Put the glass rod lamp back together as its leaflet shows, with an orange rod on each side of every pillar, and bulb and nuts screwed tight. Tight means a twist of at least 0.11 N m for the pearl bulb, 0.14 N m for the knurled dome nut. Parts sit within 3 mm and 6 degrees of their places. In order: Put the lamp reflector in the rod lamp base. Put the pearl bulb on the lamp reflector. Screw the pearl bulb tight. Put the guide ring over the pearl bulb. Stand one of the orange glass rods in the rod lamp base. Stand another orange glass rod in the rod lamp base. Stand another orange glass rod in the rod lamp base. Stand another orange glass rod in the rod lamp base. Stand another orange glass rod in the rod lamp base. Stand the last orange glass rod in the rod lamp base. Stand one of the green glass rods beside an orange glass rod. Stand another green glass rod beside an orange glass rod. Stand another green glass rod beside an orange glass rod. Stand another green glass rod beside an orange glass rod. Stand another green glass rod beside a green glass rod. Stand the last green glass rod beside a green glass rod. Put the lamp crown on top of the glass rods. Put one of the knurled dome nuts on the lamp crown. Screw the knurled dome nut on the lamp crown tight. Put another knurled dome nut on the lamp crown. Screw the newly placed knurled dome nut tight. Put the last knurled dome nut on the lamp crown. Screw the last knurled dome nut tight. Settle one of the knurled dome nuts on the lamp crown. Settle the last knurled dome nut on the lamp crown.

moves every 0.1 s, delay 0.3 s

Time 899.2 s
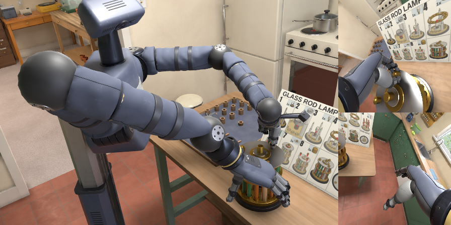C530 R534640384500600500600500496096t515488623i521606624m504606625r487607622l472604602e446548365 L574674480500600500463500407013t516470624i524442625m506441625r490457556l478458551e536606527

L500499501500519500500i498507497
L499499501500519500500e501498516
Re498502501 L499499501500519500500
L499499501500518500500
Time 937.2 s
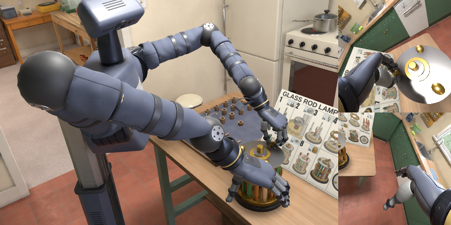C530 R534640384500600500600500496096t515488623i521606624m504606625r487607622l472604602e446548365 L574675479500600500428500570012t515468624i525442625m506441625r490457556l478458551e530596566

L500497500499505500500
hold
hold
hold
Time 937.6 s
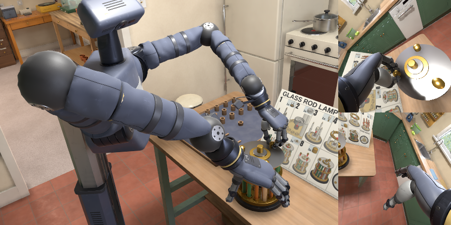C530 R534640384500600500600500496096t515488623i521606624m504606625r487607622l472604602e446548365 L574675480500600501435500576012t515468624i525441625m506441625r490457556l478458551e530595566

L500497500500503500500
L500497500500505500500
L500498500500508500500
L501498500500509500500
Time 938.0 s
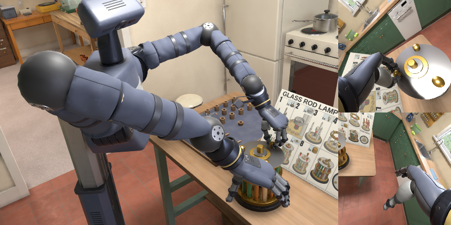C530 R534640384500600500600500496096t515488623i521606624m504606625r487607622l472604602e446548365 L574675480500600500436500577012t515468624i525441625m506441625r490457556l478458551e530595567

L501498501500508500500
L501497501500506500500
hold
hold
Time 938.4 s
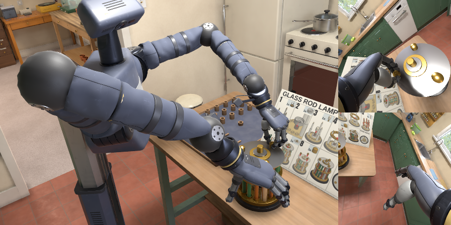C530 R534640384500600500600500496096t515488623i521606624m504606625r487607622l472604602e446548365 L574675479500600500445500583012t516468624i525442625m506440625r490457556l478458551e530596567

hold
Lt495489496i498505498m500506498
Lt500501500i499500500m500501500
Lt500502500i500498500m500499500
Lt499503500i500498500m500497500
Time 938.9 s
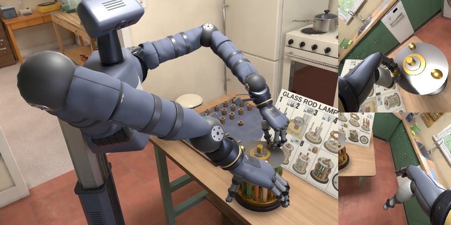C530 R534640384500600500600500496096t515488623i521606624m504606625r487607622l472604602e446548365 L574675480500600500448500585012t516467624i525442625m506440625r490457556l478458551e530597567

Lt499503499i500497499m500496499
Lt499504500i500494500m500495500r500501502l500501501
Li499494500r500500504l501503503
Lt500501500m501497500r500501503l501502505
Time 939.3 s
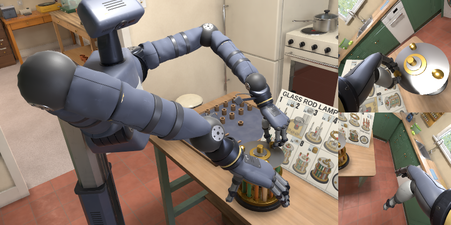C530 R534640384500600500600500496096t515488623i521606624m504606625r487607622l472604602e446548365 L575674480500600500448500585019t516471624i525438625m505437625r490457556l478458551e530596567

Li499499500r500502506
Lr500502505
L500500499r500500503l500499503
L500500500t500500501r500500502l500500504
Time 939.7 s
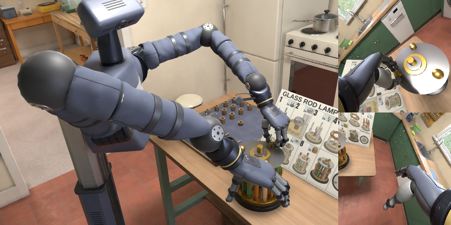C530 R534640384500600500600500496096t515488623i521606624m504606625r487607622l472604602e446548365 L575674480500600500448500585026t515474624i524432625m506433625r490458560l479461555e530596567

Lr500500502l500500502
L499500500500499500500l500500501
L499500500500497500500l500500501
L500500500500494500500r500500501
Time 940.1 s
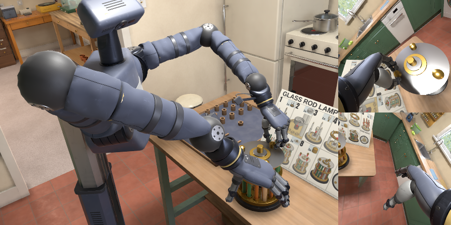C530 R534640384500600500600500496096t515488623i521606624m504606625r487607622l472604602e446548365 L575674480500600500448500585026t515474624i524433625m506433625r490459565l479461559e530596567

L500500500500492500500e500492496
L500501500500489500500
L499500500500487500500
L500500501500486500500
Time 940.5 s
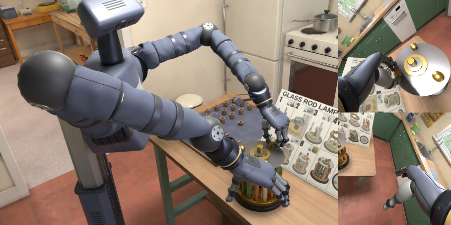C530 R534640384500600500600500496096t515488623i521606624m504606625r487607622l472604602e446548365 L574674480500600500441500581026t515473625i524433625m506433625r490460566l478461560e530595567

L500501501500485500500
L500501500500484500500
L500500499500485500500
L501499499500487500500
